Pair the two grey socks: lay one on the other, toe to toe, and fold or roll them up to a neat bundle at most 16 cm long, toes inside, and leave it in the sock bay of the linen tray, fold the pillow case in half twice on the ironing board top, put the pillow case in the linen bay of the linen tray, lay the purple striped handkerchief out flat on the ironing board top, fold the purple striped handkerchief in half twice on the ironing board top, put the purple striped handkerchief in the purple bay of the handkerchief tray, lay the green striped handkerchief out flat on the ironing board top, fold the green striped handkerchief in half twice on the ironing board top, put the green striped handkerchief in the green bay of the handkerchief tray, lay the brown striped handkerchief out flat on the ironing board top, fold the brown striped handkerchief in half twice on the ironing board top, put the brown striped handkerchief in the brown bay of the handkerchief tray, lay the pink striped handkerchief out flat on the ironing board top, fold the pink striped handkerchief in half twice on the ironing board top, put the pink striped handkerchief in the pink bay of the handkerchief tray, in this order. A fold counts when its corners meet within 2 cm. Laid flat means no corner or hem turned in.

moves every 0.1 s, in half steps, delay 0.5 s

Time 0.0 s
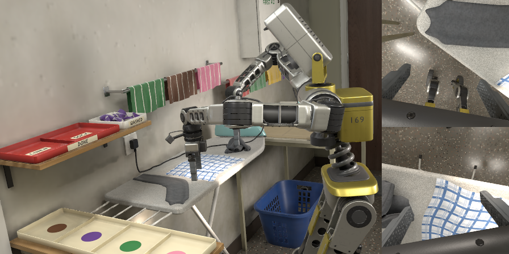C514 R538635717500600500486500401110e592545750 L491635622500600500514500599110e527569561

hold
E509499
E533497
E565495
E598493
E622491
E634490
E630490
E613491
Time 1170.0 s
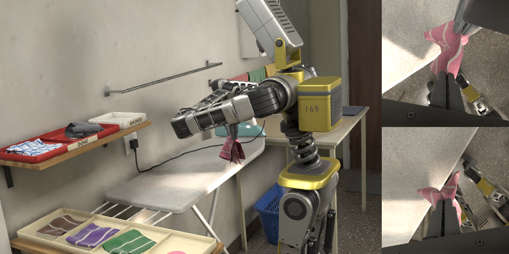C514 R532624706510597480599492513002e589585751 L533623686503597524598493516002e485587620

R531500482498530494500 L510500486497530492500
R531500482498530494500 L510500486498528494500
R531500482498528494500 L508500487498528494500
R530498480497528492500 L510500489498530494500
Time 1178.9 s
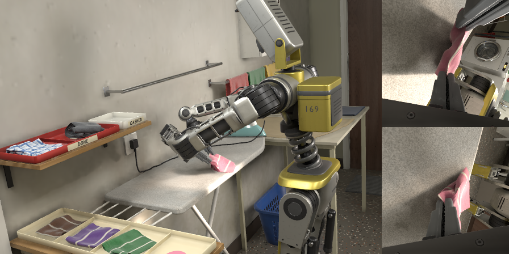C514 R508646706546585473587451493002e553588725 L504646684571569516570428499002e486602606

R487510487500492507500 L490510488498494501500
R490508488500494507500 L490510485499494503500
R491508487502494506500 L493508485499494503500
R491506489500496504500 L495506489
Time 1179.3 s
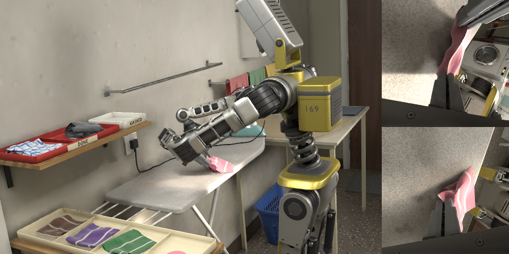C514 R504648704544587477589454498002e551589722 L503648682570568520569428502002e486604601

R492502491499496503500 L497504492500498500500
R495500496
R497500499
hold
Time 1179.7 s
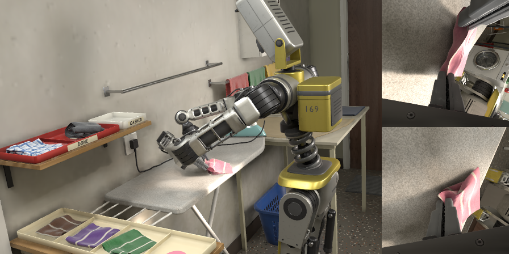C514 R502650701541589479591459502002e550589720 L500650679568569524570429506002e486605597

hold
R500500500500500500515
R500500500500500500507
hold
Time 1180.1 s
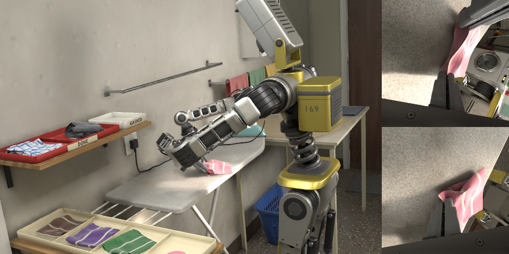C514 R500650700540589480592460504002e549589719 L500651677567570525570429507002e486605596

R498498501500500500503
R496498500500500500514
R494496499
R496496498500500500487
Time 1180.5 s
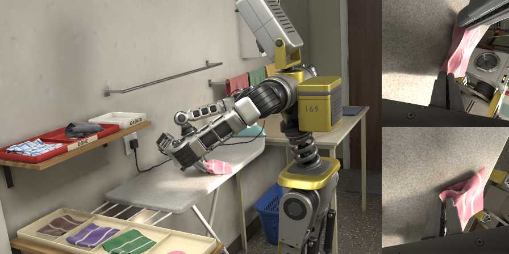C514 R500650700540590480592460504017e549589719 L500651677568570524570429507002e486605596

R498492501
R499486506500500500509
R496478505499502503500
R495474503498504504500
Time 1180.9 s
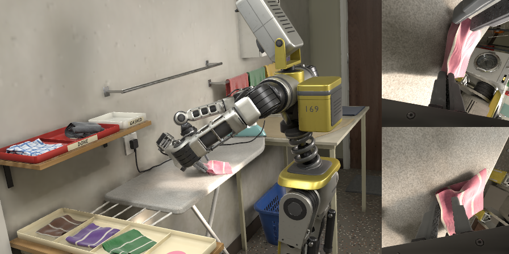C514 R499650700540589480592460504022e548589718 L500651677568570524570429507002e486605596

R498482501493508507500
R503494498487514513496
R509500492486516516500e543512551
R512500490486516516500
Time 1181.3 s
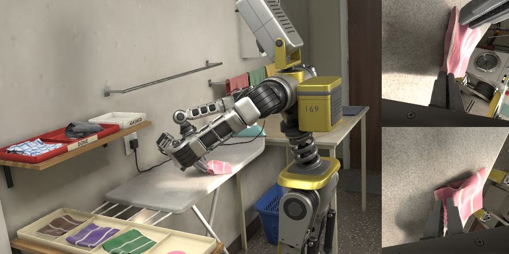C514 R499648700539590479592461504022e548588719 L500651677568570524570429507002e486605596

R516500485485518517500
R518500484485518517497
R520500483485516514507
R520500483485516514500
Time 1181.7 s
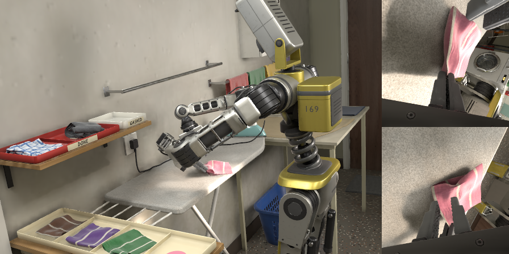C514 R499644700530591471595468499018e555589727 L500651677568570524570429507002e486605596

R521500481486516516500
R523500480486516516495
R520502475486516516500
R518506469485516514496
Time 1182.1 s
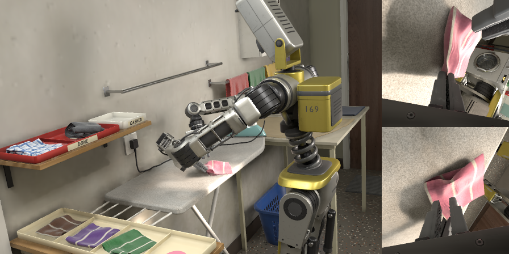C514 R503644697514590458597480489015e567594737 L500651677568570524570429507002e486605596

R517512468487514513500
R518520469490510511500
R518520469492510510500
R515518469492510510500
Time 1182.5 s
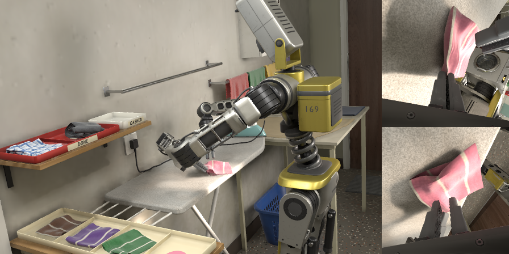C514 R507644692497586449597490478009e579599742 L500651677568570524570429507002e486605596

R511514476493506507500
R506510484495504503503
R505506492498502501503
R502502496500500500497
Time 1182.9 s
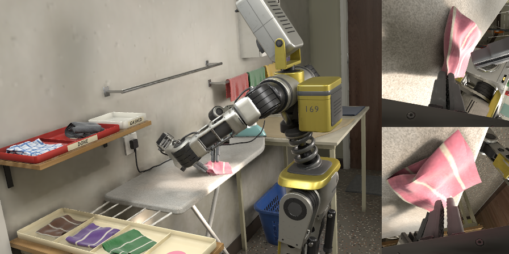C514 R511648685484580442595497469007e588604743 L500651677568570524570429507002e485605596

R500500500
hold
hold
hold
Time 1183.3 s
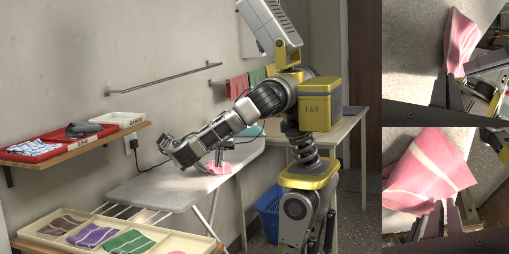C514 R513650680478577440594500465010e592606743 L500651677568570524570429507002e486605596

R500504500
R500508500e501496502
R500512500
R498512501501500502500
R499512498
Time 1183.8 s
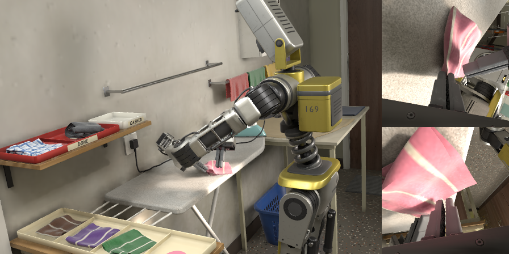C514 R514650680478577440594500465004e592606743 L500651677568570524570429507002e486605596

R501512497
R500510500
R500510500
R500508500
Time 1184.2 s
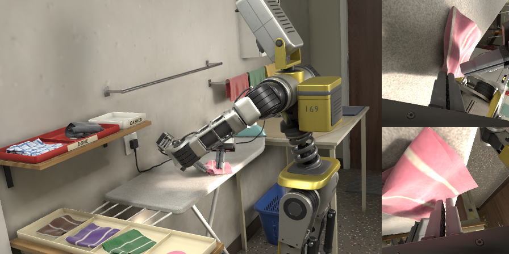C514 R513653680477577440594500465004e592606743 L500651677568570524570429507002e486605596

R500508500
R500500500
R500496500
hold
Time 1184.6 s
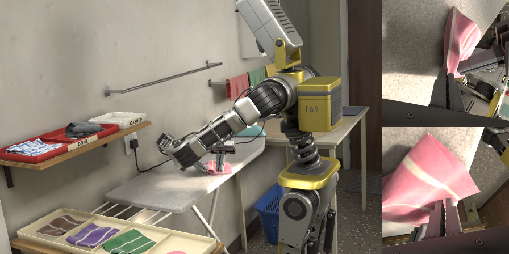C514 R513655680477577440594501465004e592607742 L500651677568570524570429507002e486605596

hold
hold
R500500500
hold
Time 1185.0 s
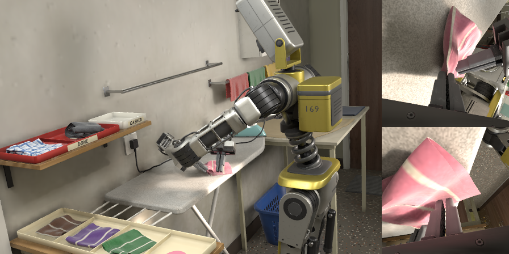C514 R513655680477577440594501465004e592607742 L500651677568570524570429507002e486605596

R502498499
R502500499499502498500
R500502500
hold
R500502500
R504502500
R507504500
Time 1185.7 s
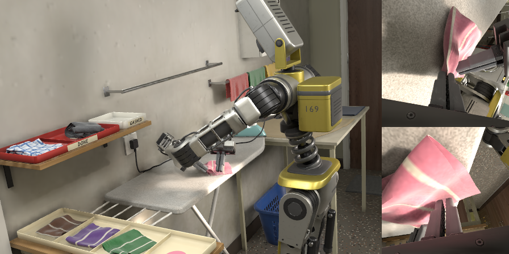C514 R514655680477577440594500465004e592607742 L500651677568570524570429507002e486605596

R506504501
R506504501
R507504500
R507502500
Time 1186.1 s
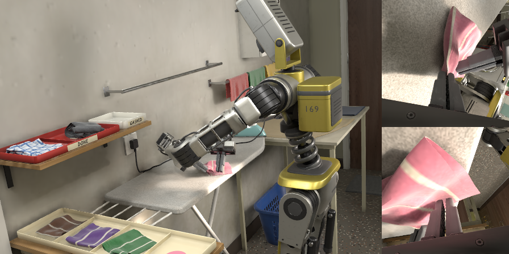C514 R514655680477577440593500464004e592608742 L500651677568570524570429507002e486605596

R507502500
R509504499
hold
R504502500
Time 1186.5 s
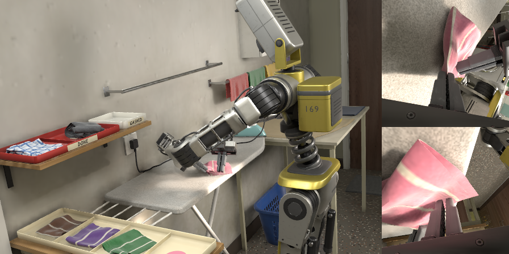C514 R515655680477577440593500464004e593608742 L500651677568570524570429507002e486605596

hold
R503504501
hold
hold
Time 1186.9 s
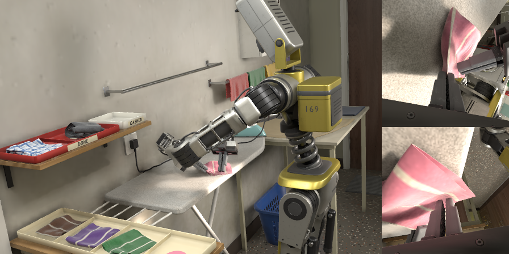C514 R516655680477577440593500464004e594607742 L500651677568570524570429507002e486605596

L500500500500500500515
L497498499500500500507
L497494499
L496494500500500500510
L496498500500500500514
L496498500
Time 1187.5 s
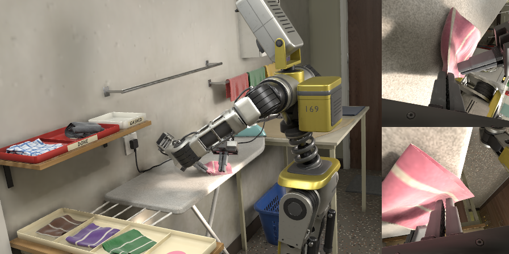C514 R516655680477577440593500464004e595607743 L500651677568570524570429507016e486605596

L496498500
L496498500
hold
hold
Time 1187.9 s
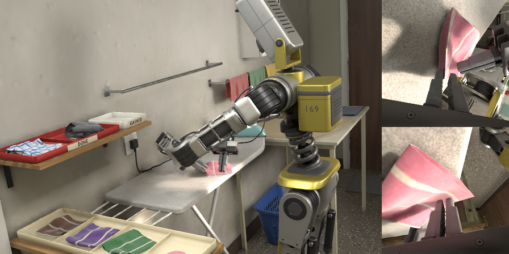C514 R516655680477577440593500464004e595607743 L499650677568570524570429507022e485605596

hold
R503498501 L498496501504500507500
R502490503 L497490502509500513505
R500484504 L496486498513500520500
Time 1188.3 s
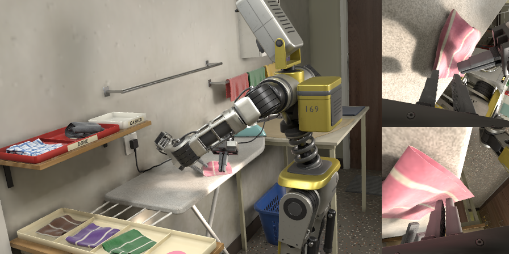C514 R516655680477577440593500464004e595607743 L498650677568570524570429507022e485604596

R499480503 L498484497516500525500
R500478504 L501484497517502527500
R503478508500500500504 L502484499516504528500
R506478513 L503482498516506528500
R511476517500500500504 L506480494516506528500
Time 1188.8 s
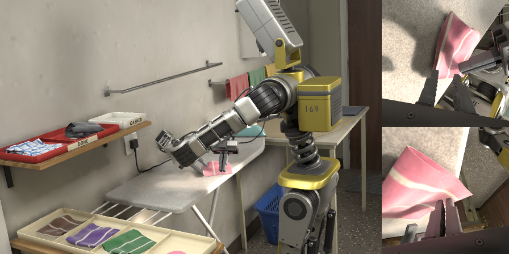C514 R517654681477577440593500464004e595607743 L498648678562573528575434504027e484603592

R512476518 L509480492515506526500
R511478521 L509482492516506525505
R512480523 L511486491516506528500
R512480523498500501504 L513488491516508528500
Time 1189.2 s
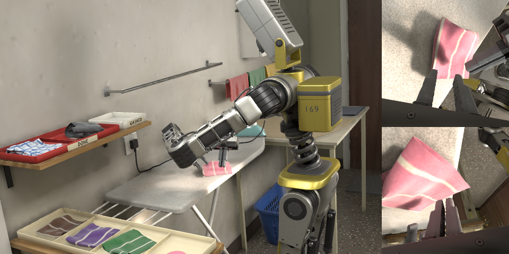C514 R517649682477577440593500464006e596605745 L498645677547581536587452495027e483602585

R512484523 L513492494515510526500
R511490521502502499500 L510498493512510526500
R510492520502504499500 L508500495512510526500e501494483
R510490520502504499504 L510500493513512527500
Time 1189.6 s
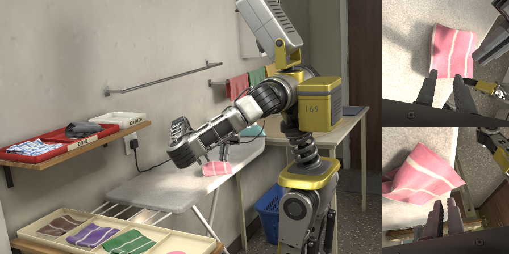C514 R520644686477577440593500464009e600601747 L500640675531584545595472486032e483600578

R510490520502504499500 L512500492511514528500
R510492520502506499500 L515502493510514527500
R509494518502506499500 L515500493510512527500
R508494519502506499503 L513502491510512527505
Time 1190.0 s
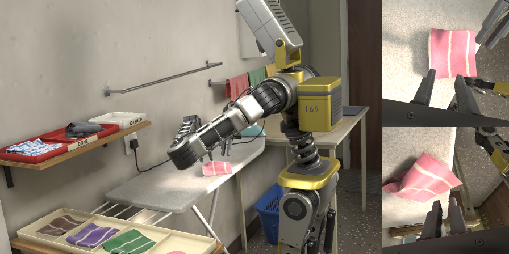C514 R522641691476577441593500463013e604599749 L502639674517584552597494477032e484599573

R506494517 L513500491510512527500
R506494517500504500500 L515500490510514527500
R508496519502506499500 L513500491511514528500
R508496519502506499504 L512500490512512526500
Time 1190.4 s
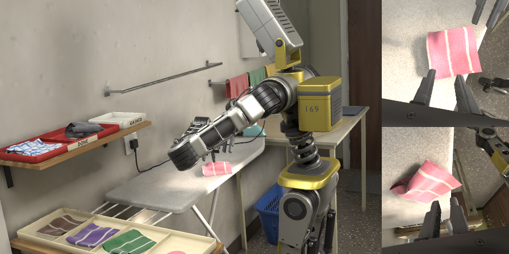C514 R525639696475578443591500459017e608597750 L505639672505581558593517468032e485600570

R508496519502504499500 L513500491512512526500
R509496518502504499500 L516500492511514528500
R510496520502506499500 L515500490511514528500
R509496518500506500504 L513500491510512527504
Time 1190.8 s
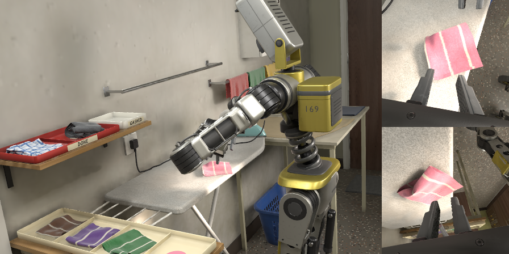C514 R526638700473578444590500456020e611595751 L508639670494576565583539461037e487601566

R508496516502506499500 L516502492510512527500
R507498515502504499500 L515504490510512527500
R505498516502504499500 L515506490512514526500
R506496517502506499504 L517508494513514527500
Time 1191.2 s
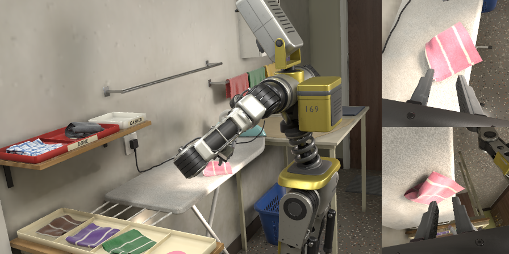C514 R528637704471579446588500452024e614593752 L511639668486568572569559458037e490604562

R508496516502506499500 L516510492511512528500
R510496515502504499500 L516514492511512528504
R508496516502504499500 L515516493511514528500
R508496519500506500504 L514516496510514527500
